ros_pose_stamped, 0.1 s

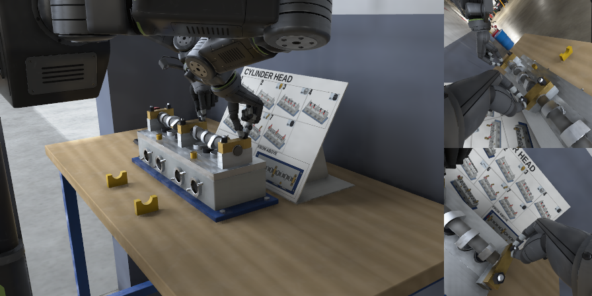R 426 -98 172, 1 0 -100, 100 9 1, 1, tips 9 30 104, 14 49 105, 6 38 53, -8 36 47, -18 35 43. L 429 101 173, 0 0 -100, 13 99 0, 2, tips 12 -30 104, 13 -50 106, 6 -38 53, -8 -35 47, -18 -35 42. Base. Camera -124 -907 442, 50 82 -30, 85 -53 -3
right_pose: {position: {x: 0.4260, y: -0.0975, z: 0.1721}, orientation: {x: 0.675, y: 0.738, z: 0.004, w: 0.003}}
right_gripper: {position: 0.0005}
right_thumb: {thumb_x: 0.0091, thumb_y: 0.0302, thumb_z: 0.1042}
right_index: {index_x: 0.0144, index_y: 0.0488, index_z: 0.1051}
right_middle: {middle_x: 0.0057, middle_y: 0.0378, middle_z: 0.0529}
right_ring: {ring_x: -0.0084, ring_y: 0.0357, ring_z: 0.0470}
right_little: {little_x: -0.0181, little_y: 0.0350, little_z: 0.0431}
left_pose: {position: {x: 0.4295, y: 0.1013, z: 0.1725}, orientation: {x: 0.063, y: 0.998, z: 0.001, w: 0.002}}
left_gripper: {position: 0.0016}
left_thumb: {thumb_x: 0.0123, thumb_y: -0.0296, thumb_z: 0.1038}
left_index: {index_x: 0.0130, index_y: -0.0501, index_z: 0.1058}
left_middle: {middle_x: 0.0057, middle_y: -0.0376, middle_z: 0.0526}
left_ring: {ring_x: -0.0080, ring_y: -0.0352, ring_z: 0.0468}
left_little: {little_x: -0.0182, little_y: -0.0353, little_z: 0.0423}
base: {forward: 0.0000, left: 0.0000, turn_left: 0.000}

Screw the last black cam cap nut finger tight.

right_pose: {position: {x: 0.4257, y: -0.0987, z: 0.1725}, orientation: {x: 0.677, y: 0.736, z: 0.000, w: 0.004}}
right_gripper: {position: 0.0000}
right_thumb: {thumb_x: 0.0257, thumb_y: 0.0603, thumb_z: 0.0881}
right_index: {index_x: 0.0186, index_y: 0.0221, index_z: 0.0905}
right_middle: {middle_x: 0.0056, middle_y: 0.0378, middle_z: 0.0528}
right_ring: {ring_x: -0.0089, ring_y: 0.0351, ring_z: 0.0474}
right_little: {little_x: -0.0174, little_y: 0.0342, little_z: 0.0433}
left_pose: {position: {x: 0.4293, y: 0.1035, z: 0.1720}, orientation: {x: -0.107, y: 0.994, z: 0.005, w: 0.003}}
left_gripper: {position: 0.0027}
left_thumb: {thumb_x: 0.0123, thumb_y: -0.0291, thumb_z: 0.1037}
left_index: {index_x: 0.0131, index_y: -0.0505, index_z: 0.1056}
left_middle: {middle_x: 0.0057, middle_y: -0.0376, middle_z: 0.0525}
left_ring: {ring_x: -0.0081, ring_y: -0.0354, ring_z: 0.0467}
left_little: {little_x: -0.0180, little_y: -0.0353, little_z: 0.0422}
base: {forward: 0.0001, left: 0.0000, turn_left: 0.000}
